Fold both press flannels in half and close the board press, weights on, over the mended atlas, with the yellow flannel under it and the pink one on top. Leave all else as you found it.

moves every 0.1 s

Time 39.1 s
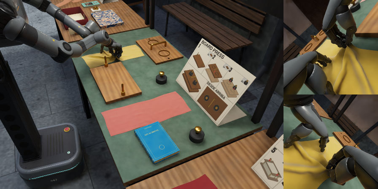C540 R452714608501600503564497576000t517546620i524557624m506557623r487554621e399648508 L440720633503600500400503495096t517514621i529394623m506393624r482393621e333637650

Lt500496502i500502501m500501501r500502500
Lm500501501
Lt500494502i500503501m500504500r500503500
L499505500500500501500t500494502m500503500r501506500
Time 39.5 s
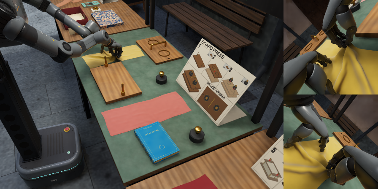C540 R452714608501600503564497576000t517546620i524557624m506557623r487554621e399648508 L440720633503600500400503495096t517513622i529396624m506394624r482396621e333637650

Lt500482504i499508502m500506500
Lt501468505i499516504m500511502
Lt501458504i499521504m500515502r500502500
L500505500t502458502i499520502m500515501r500503500
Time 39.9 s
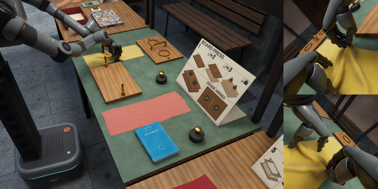C540 R451714608502600503564497576000t517546620i524557624m506557623r487554621e399648508 L439719633502600500400502495072t516496626i527411628m506405626r483401621e333637650

L501506501t502465500i499515500r500504500
R502502501 L502506501t503471497i500510498m500506499r500505500
L502506501500500500500t503475496i500507498m500504499r500505500
L502505500t503477495i500505498m500504499r500505500
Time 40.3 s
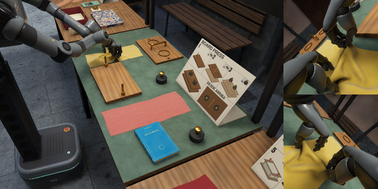C540 R451714608502600503564497577000t517546620i524557624m506557623r487554621e399648508 L439719633501600500400501495046t516481626i526424627m506413625r483406621e334636650

R502501500 L503504500t502480493i499509496m500511498r500505500
L502503500500501500500t501494496i500503497m500507499
R500500500 L499502500t499509500i500501499m500509500r501512500
Lt499523503i501492501m500499501r501509500
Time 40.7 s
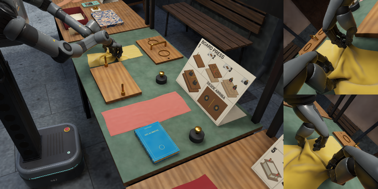C540 R452714608501600503564497576000t517546620i524557624m506557623r487554621e399648508 L440720633501600500400501496027t517469622i526427624m506423624r484416621e334636650

Lt499517503i500495501m500501501r501510500
Lt500517501i501489500m500494500r500499500
R501501500 L501502500500499501500t500508500i500495500m500500501r500502500
Lt500510500i500496500m500498500r500498500
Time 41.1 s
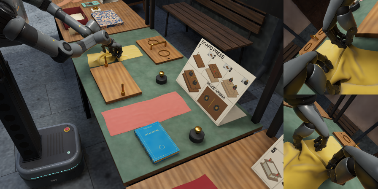C540 R452714608501600503564497576000t517546620i524557624m506557623r487554621e399648508 L440720633501600500400501495049t517485623i527419625m506421624r484420621e334636650

L499501500t500508500m500499500
Lt500506500m500498500
Lt500502500
Lt500498500
Lt500497500i500501500r500502500
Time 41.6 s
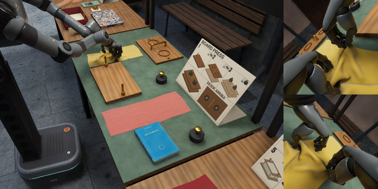C540 R452714608501600503564497576000t517546620i524557624m506557623r487554621e399648508 L440720633501600500400501495056t517491623i527418625m506419624r484419621e334636650

Lt500490500i500504500m500502500r500505500
L500502501500500501500t501479498i499511499m500506499
Lt502468493i499518497m500510498r500504500
L500502500500500502500t503466490i498522496m500512498r500505500
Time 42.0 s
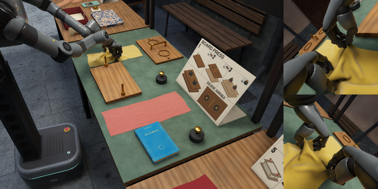C540 R452714608501600503564497576000t517546620i524557624m506557623r487554621e399648508 L440720633500600500400500495021t518466620i526429623m506426623r485424621e335636650

Lt502476491i498519495m500512498r501508500
Lt501492498i499511498m500509499r501509500
L500500500500500501500t499503503i500503500m500506500r501509500
Lt499507504i500502501m500502501r501507500
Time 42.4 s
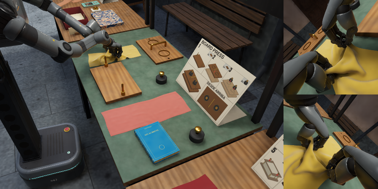C540 R452714608501600503564497576000t517546620i524557624m506557623r487554621e399648508 L440720633498600500400498495000t518455618i525440622m506437622r486435621e335636650

L500500500500500502500t499507504m500501502r501506500
Lt499507503i500500501r500505500
Lt500503502i500501501m500502501
L499501500500500501500t500499500i500502500m500502500r500503500
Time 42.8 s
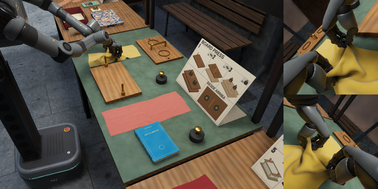C540 R452714608501600503564497576000t517546620i524557624m506557623r487554621e399648508 L440720633497600500400497495006t518462621i525441623m506438624r486440621e336635651

L499501500t501494499i500504500m500503500
Lt501486495i499508497m500506498r500502500
Lt502483493i499511496m500508498r500502500
Lt503479490i499514494m500509497r500503500
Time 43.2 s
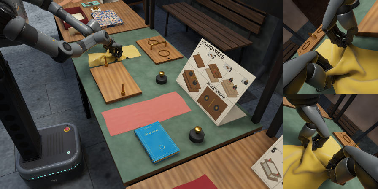C540 R452714608501600503564497576000t517546620i524557624m506557623r487554621e399648508 L440720633496600500400496495000t517456620i524442623m506444622r487443621e337635651

Lt503479490i499515494
L500501500500500501500t504478489i499516494m500506498r500502500
Lt504478488i499517493m500507497r500502500
Lt504477488i499518493m500508497r500502500
Lr500502500
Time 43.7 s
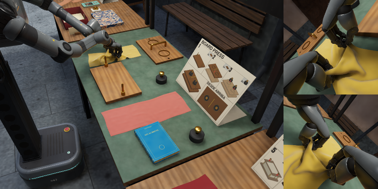C540 R452714608501600503564497576000t517546620i524557624m506557623r487554621e399648508 L440720633496600500400496495000t517456620i524443624m506444623r487446621e337635651

Li498518493m500508497
Lt504476487i498519492m500509496r500502500
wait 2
R500499500 L500501500t505475487
R500497500 L500499500
R500495500 L500497501
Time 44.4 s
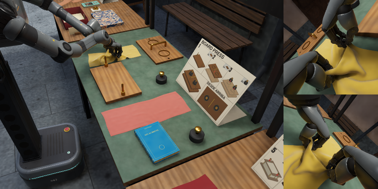C540 R452714608501600503564497576000t517546620i524557624m506557623r487554621e399648508 L440720633495600500400495495000t517456620i524443624m506445623r487448621e337635651

R500492500 L500493501
R500489500 L500490501i498520492
R500486500 L500488500m500509496r500501500
R500483500 L501485500
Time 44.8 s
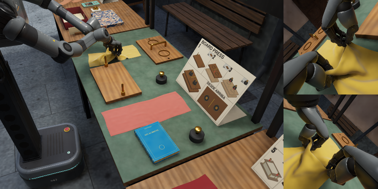C540 R452709608501600503564497576000t517546620i524557624m506557623r487554621e400648507 L440716633495600500400495495000t517456621i524444625m506445623r487448621e336633652

R501482500 L502483502t505474486i498520491m500510496
R501480500e508495495 L501481501r500501500
R500478500 L501480501
R500478500 L501479501500501499500
